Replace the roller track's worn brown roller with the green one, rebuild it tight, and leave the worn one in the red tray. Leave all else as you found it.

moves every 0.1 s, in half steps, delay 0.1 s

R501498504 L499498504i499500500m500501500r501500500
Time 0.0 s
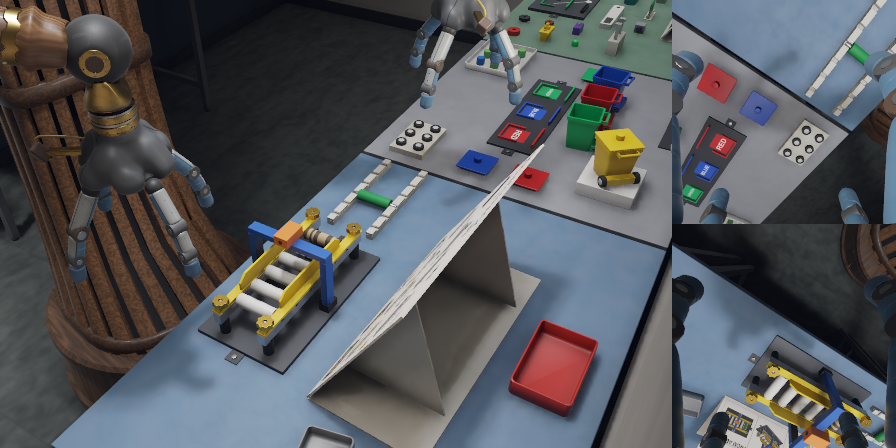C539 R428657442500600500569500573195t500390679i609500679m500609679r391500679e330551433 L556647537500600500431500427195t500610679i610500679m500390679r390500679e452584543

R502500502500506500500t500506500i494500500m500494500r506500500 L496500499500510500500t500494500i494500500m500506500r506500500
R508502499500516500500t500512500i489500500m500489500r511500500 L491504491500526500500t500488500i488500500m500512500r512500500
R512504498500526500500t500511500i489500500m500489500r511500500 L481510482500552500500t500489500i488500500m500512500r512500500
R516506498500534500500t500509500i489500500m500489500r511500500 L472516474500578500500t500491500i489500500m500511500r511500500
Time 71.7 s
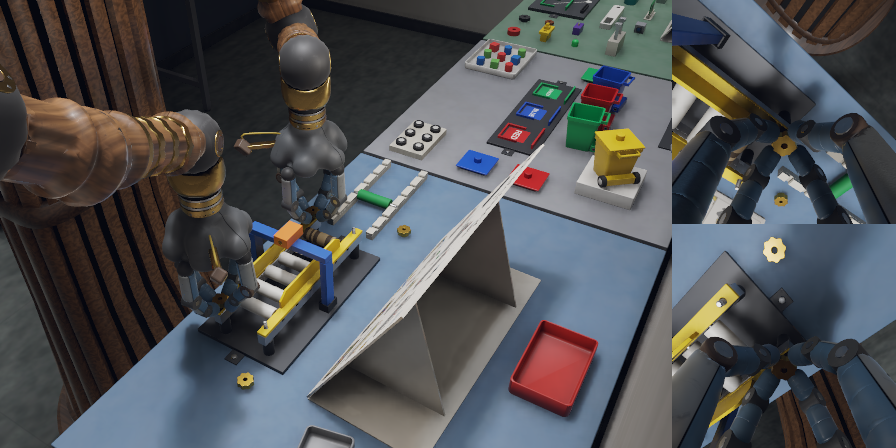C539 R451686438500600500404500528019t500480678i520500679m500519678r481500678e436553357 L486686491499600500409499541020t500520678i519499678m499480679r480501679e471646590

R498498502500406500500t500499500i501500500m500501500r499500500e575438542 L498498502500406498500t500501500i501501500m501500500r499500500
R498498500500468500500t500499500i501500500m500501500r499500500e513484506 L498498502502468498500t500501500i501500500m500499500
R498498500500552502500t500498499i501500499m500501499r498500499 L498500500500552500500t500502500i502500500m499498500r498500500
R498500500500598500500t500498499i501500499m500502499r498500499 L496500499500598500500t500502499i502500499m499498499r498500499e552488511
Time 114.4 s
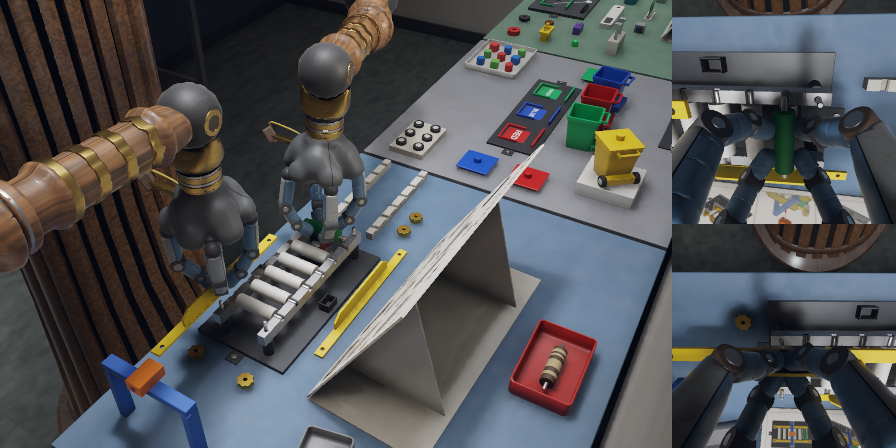C539 R453677438500600500598500522005t500488678i512500678m500513678r488500678e395589353 L491686479494600492479507597030t500525677i525500678m501476677r475501677e516625586

L498500500
L498506500500500502500i492505496
L500510500501500504500
L500514502
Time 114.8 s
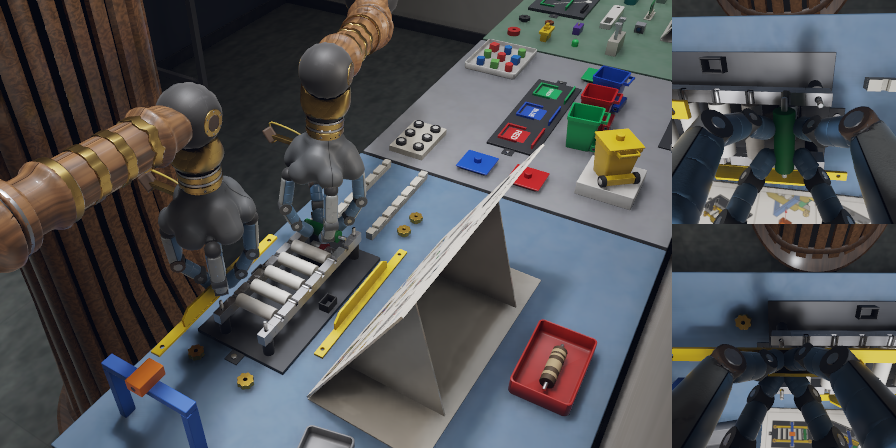C539 R453677438500600500598500522005t500488678i512500678m500513678r488500678e395589353 L491687479493599492478506597031t500526677i525500678m500475678r475501677e515626586

L500514502
L500514502
L498514500m496508496
L500512500t500492496i489505495m496510495r510495495
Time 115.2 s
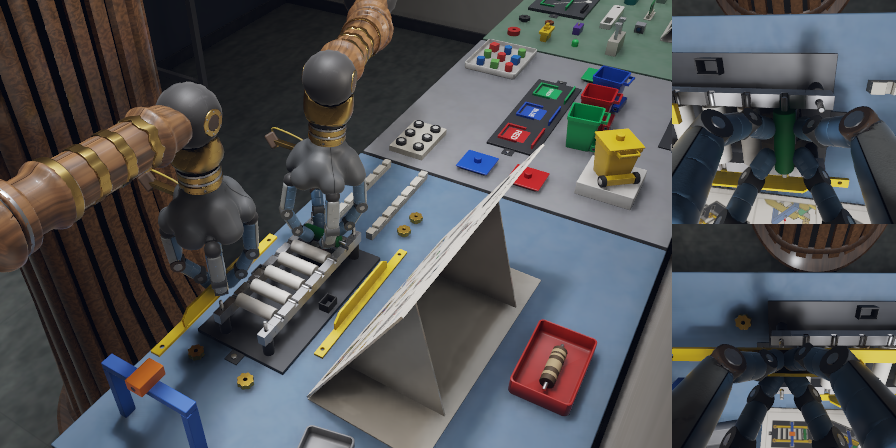C539 R453677438500600500598500522005t500488678i512500678m500513678r488500678e395589353 L491690479493599492478506597031t500526677i525500678m500475678r476503677e515626587

Lt500491495i488505494m497512494r511494494
L500502500500502502500t500490495i487505493m496513493r511494494
hold
hold
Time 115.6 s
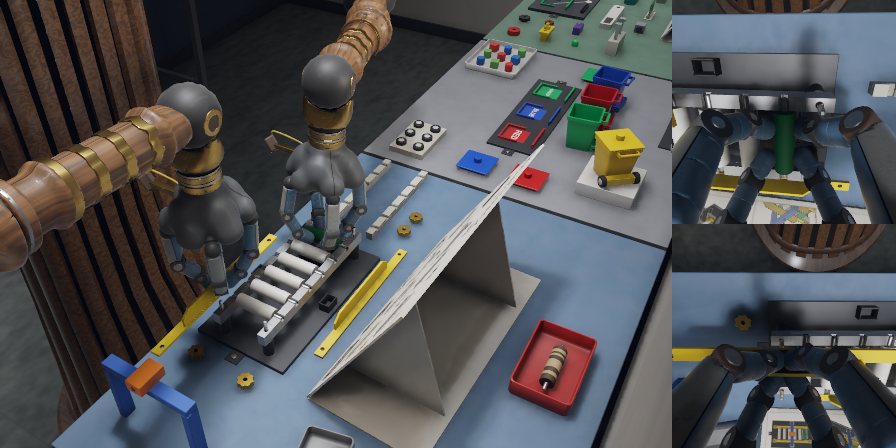C539 R453677438500600500598500522005t500488678i512500678m500513678r488500678e395589353 L491690479493599492478506597030t500525677i525500677m500476677r477503676e515626587

L500504500500502500500
Lt500493496i490504495m497509495r508496496
L500504500500500500500t500498499i497502499m499503499r503498499
Lt500501500i501500500m500499500r499500500
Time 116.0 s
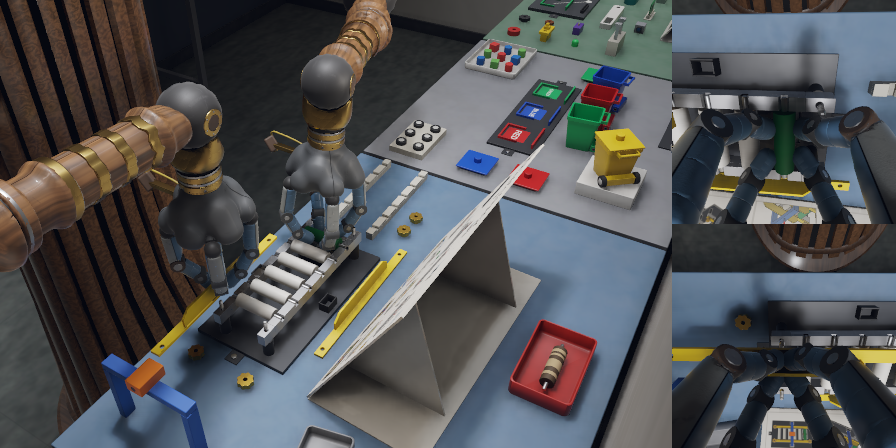C539 R453677438500600500598500522005t500488678i512500678m500513678r488500678e395589353 L491691479494599492478506597031t500526677i525500677m501476677r477503676e515626587

Lt500501500i501500500r498500500
Lt500502500i502500500m499498500r497499500
Lt500502500i502500500m499497500r497499500
Lt500502500i503500500m499496501r496498501
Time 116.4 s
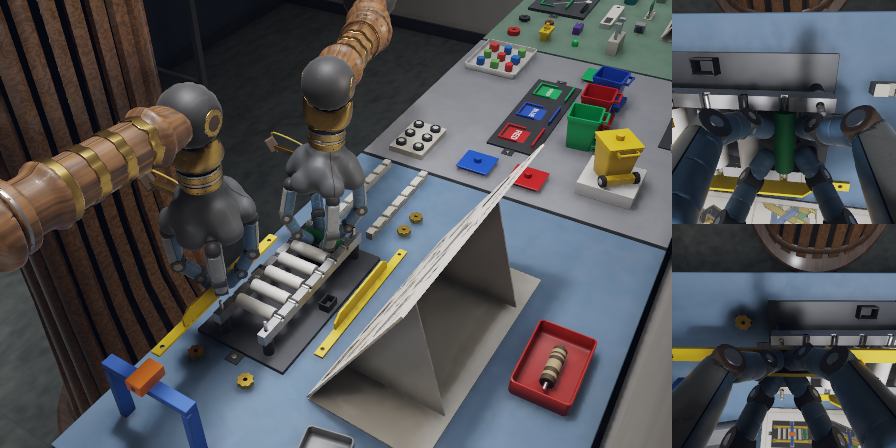C539 R453677438500600500598500522005t500488678i512500678m500513678r488500678e395589353 L491691479494599492478506597033t500528677i526500677m501475677r476505676e515626587

Lt500503500m499496501r496498501
Li503500500m499496501r495498501
Lm499495501r495497501
Rt499513492i485509491r514490491 Lt500503501i504500501
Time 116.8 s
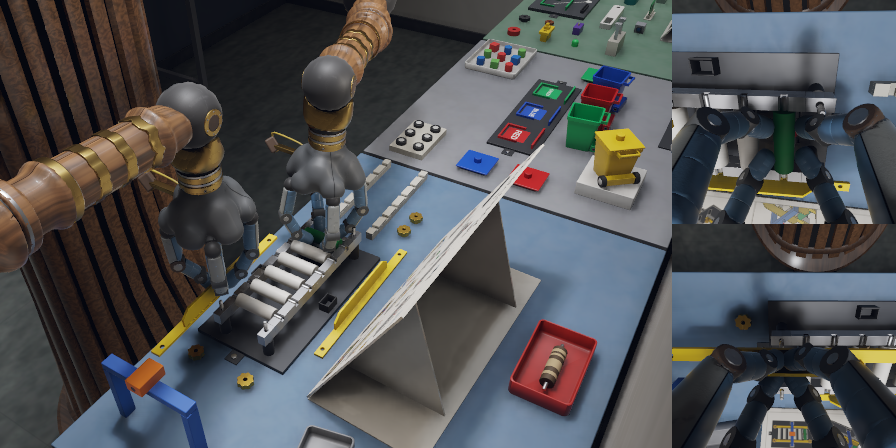C539 R453677438500600500598500522005t500488678i512500678m500513678r488500678e395589353 L491691479493599492478506597035t500529676i527500677m501474676r474505676e515626587

L498498500m498495502
L498496500m499495502
L498492500m499495502r498497501
R501498504 L498484500t500502501i503500502r498496501
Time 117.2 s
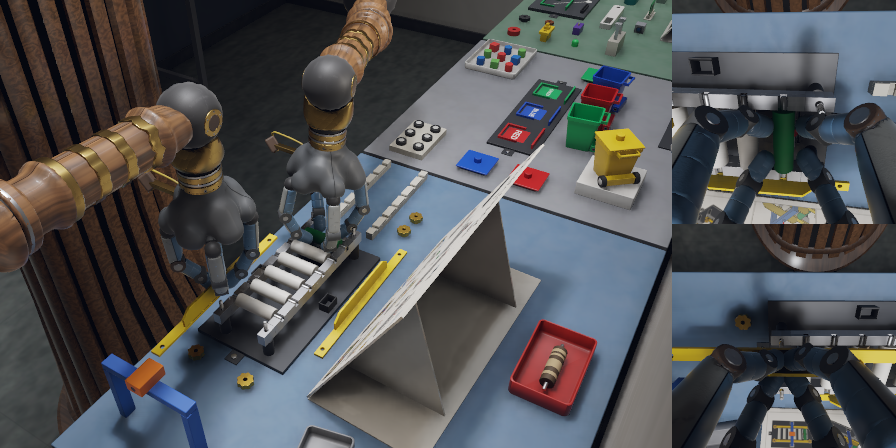C539 R453677438500600500598500522005t500488678i512500678m500513678r488501678e395589353 L491690479493599492478506597040t500531677i529500677m499471677r472504677e515626587

R509498519 L498466500t500500501r499496501
R521500537498502502500 L502452500t500501501m500499501r498494502
R539500563496502503500 L523456493502502498500t500494501i494500501m501507501r504498502
R555500587496500503500 L548468485503500495500t500495501i496500500m501504500r502500501
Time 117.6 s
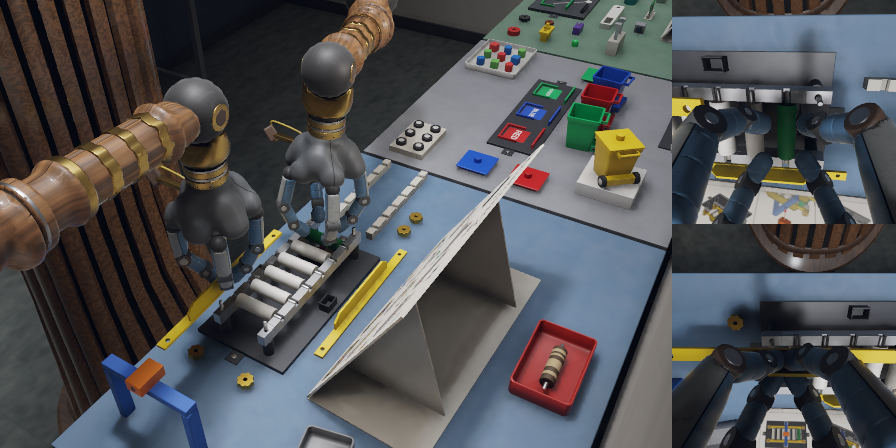C539 R456677443499600499598501521005t500488678i512500678m500513678r488500678e405595358 L492683478494599492478506597044t500531678i532500679m499468679r470499678e517625585

R558504593497500505500e615550569 L574484479507500495500t500496499i494500498m500506498r505501498
R553506585496502503500e600540567 L591500473509500493500t500498500i497500500m500503500r503501500
R535512560498502500500 L585526472507500493500t500495500i496500500m500504500r504500500
R516516530 L565548477505500493500t500496501m500503501r503500501
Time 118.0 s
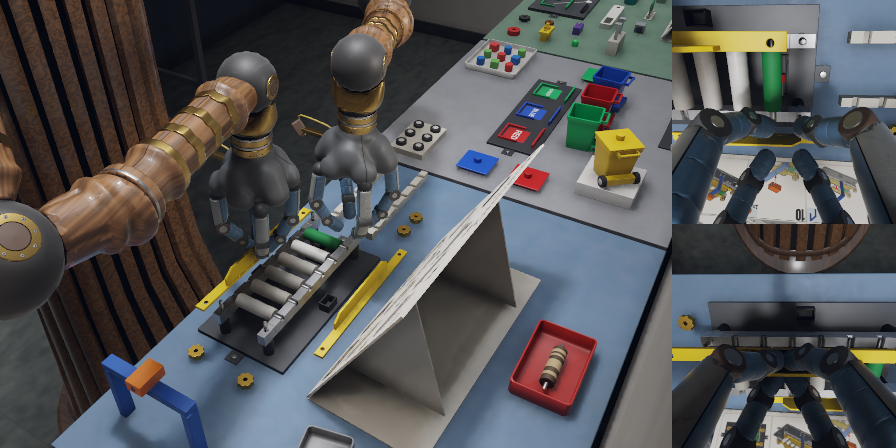C539 R469679463495600496598505520005t500488678i512500678m500513678r488501678e426604372 L512683473498600499479501598031t500525679i525500679m500475679r475500679e524622577

R501510510 L535550487t500498499i497500499m500503499r503500499
L512540496t500494496i489500495m500510495r510500495
R496498501 L500522500t500498499i499500499m500502499r502500499
Lt500495499i494500498m500506498r506500498
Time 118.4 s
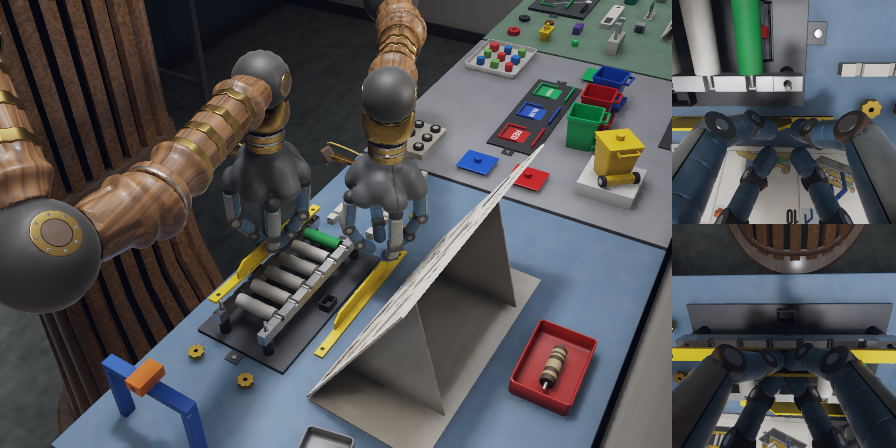C539 R469680464496600497598504520005t500488678i512500678m500513678r488501678e427605373 L517691471500600500479500598018t500519676i518500676m500482676r482500676e523622575

Lt500493498i492500496m500509496r509500496
Lt500491495i487500493m500513493r513500493
Lt500505503i506500504m500494504r494500504
R498504500502498500500
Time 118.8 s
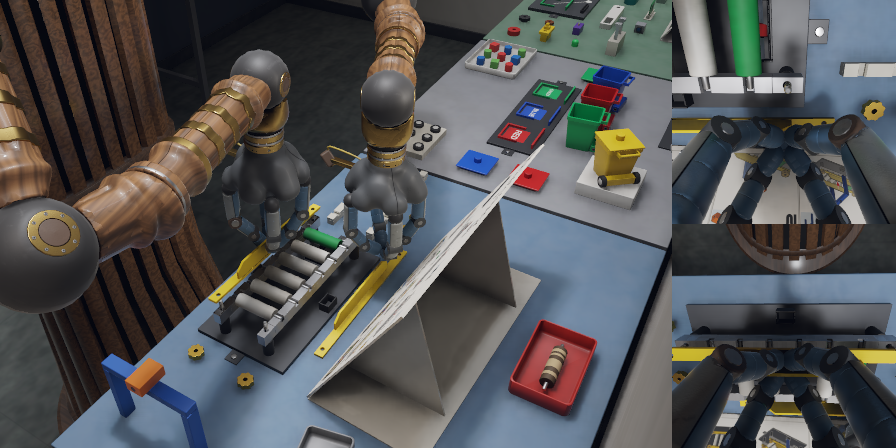C539 R470680464496600497598504520005t500488678i512500678m500513678r488501678e427605373 L517691471500600500479500598005t500513674i512501673m500488673r489500673e523622575

R500508500 Lm500491505
R500510500 Lt500503501
R498510500
R498506500 Lr499500500
